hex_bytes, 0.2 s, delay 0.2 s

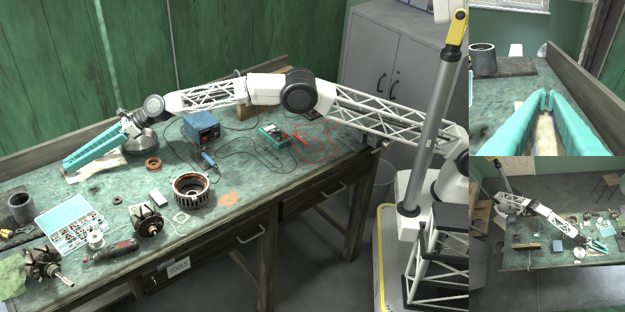R -663 1162 1372, -86 47 -20, -22 0 98, 1. Camera 1199, -2 64 77, 100 3 0

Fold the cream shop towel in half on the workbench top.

80B7F87E7800800800FFF
